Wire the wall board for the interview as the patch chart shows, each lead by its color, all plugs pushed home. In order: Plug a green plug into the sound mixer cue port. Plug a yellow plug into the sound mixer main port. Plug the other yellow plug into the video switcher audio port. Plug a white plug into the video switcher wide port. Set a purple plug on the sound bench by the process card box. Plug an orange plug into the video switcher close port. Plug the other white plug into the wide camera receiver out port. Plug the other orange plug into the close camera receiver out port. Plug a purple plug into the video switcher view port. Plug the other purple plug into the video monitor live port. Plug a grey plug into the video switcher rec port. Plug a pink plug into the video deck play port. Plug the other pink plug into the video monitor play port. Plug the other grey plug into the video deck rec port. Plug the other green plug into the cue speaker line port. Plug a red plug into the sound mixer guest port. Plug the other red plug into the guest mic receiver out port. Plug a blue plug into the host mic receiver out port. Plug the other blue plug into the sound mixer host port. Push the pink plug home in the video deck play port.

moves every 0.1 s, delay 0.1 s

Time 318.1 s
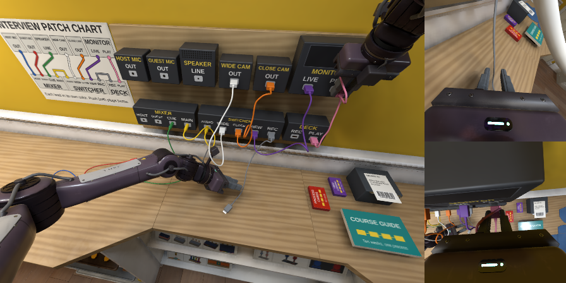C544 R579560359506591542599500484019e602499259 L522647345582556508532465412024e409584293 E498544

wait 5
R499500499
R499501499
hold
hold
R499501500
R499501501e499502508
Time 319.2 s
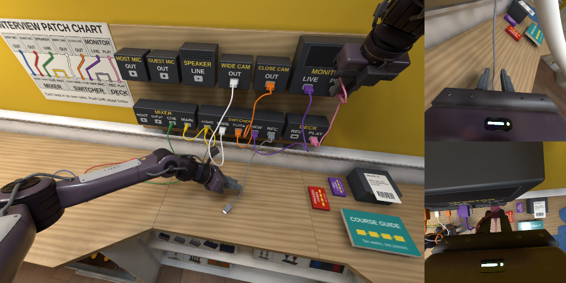C544 R579561359507590542599500484019e602499259 L522647345582556508532465412024e409584293 E498544

R500501502
R500501502e501505508
R499500499e498500503
hold
hold
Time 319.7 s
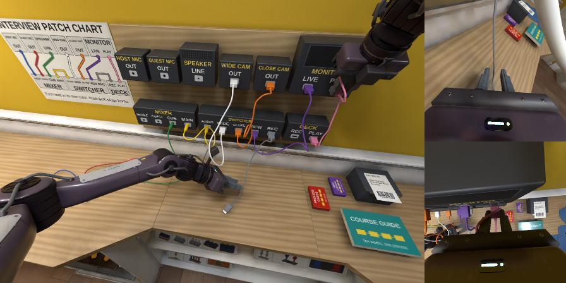C544 R579560360507591542599500484019e602500260 L522647345582556508532465412024e409584293 E498544

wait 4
R499500500
R499500501
R499500502
R500500503
hold
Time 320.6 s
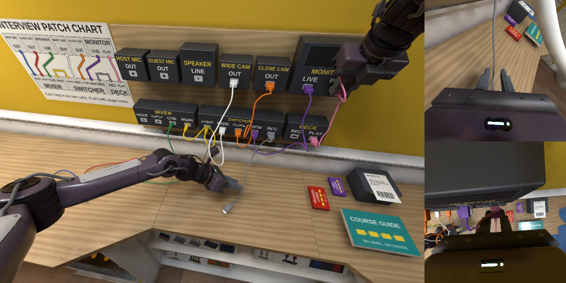C544 R579560360507591541599500484019e601500261 L522647346582556508532465412024e409584293 E498544

R500500504
R500500504
R501501505
hold
R501500506
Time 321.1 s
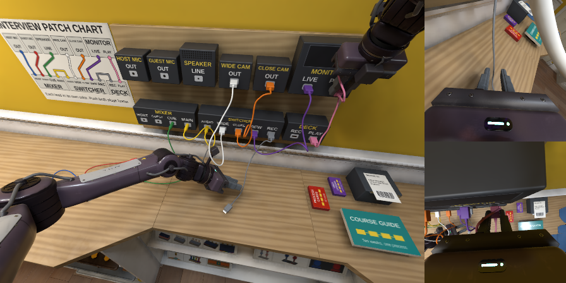C544 R579560361506591541599500484019e601500262 L522647346582556508532465412024e409584294 E498544

R501500506501500499500
R501500506e501503506
R500500505
R501500506e503505507
hold
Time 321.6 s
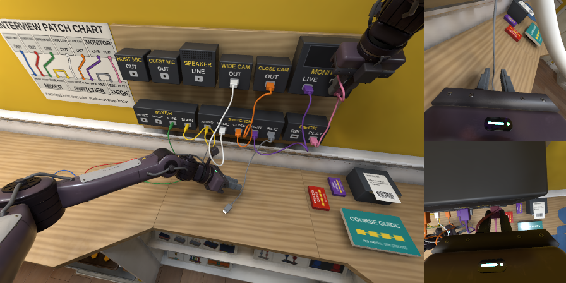C544 R579561362507591541599499484019e601500263 L522647346582556508532465412024e409584294 E498544

R501500507
hold
hold
R501500504
R500500501
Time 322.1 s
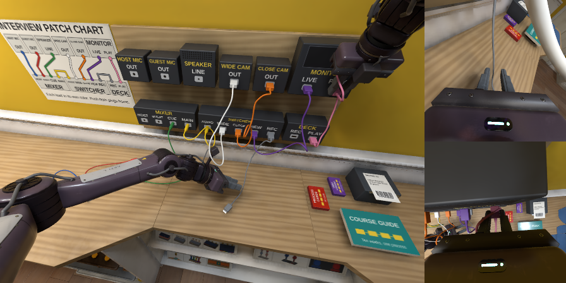C544 R579561362507591540599499484019e601501265 L522647346582556508532465412024e410584295 E498544

R500500498
R499500496
R499500495
hold
hold
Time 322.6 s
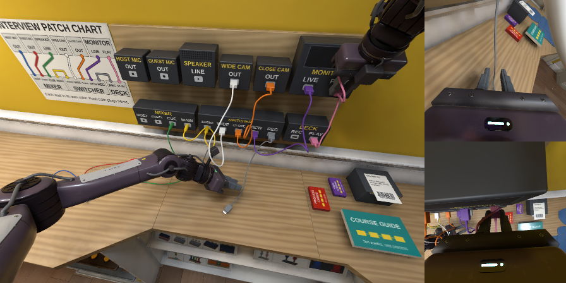C544 R579561360507590542599499484019e603501261 L522647345582556508532465412024e409584293 E498544

R499498497500500500500
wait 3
R499498497500500500514
R499498497500500500506
hold
hold
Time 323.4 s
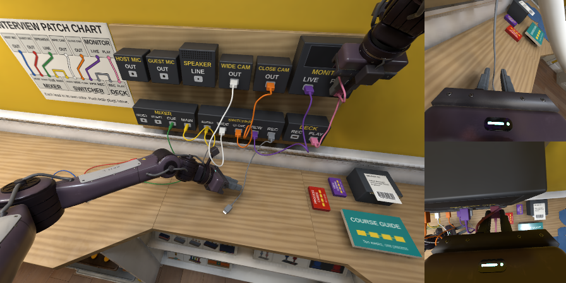C544 R579561360507590543599500484020e603502261 L522647345582556508532465412024e409584292 E498544

hold
hold
hold
hold
hold
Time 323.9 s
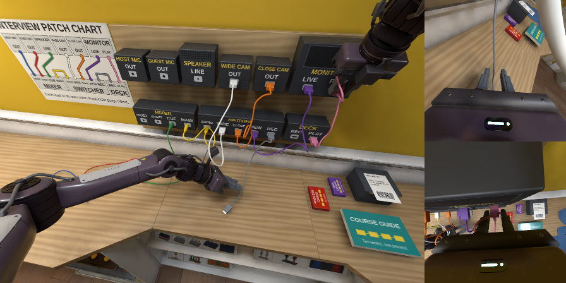C544 R579561360507590542599500484025e603502261 L522647345582556508532465412024e409584293 E498544

hold
hold
hold
R497499499499501500500
hold
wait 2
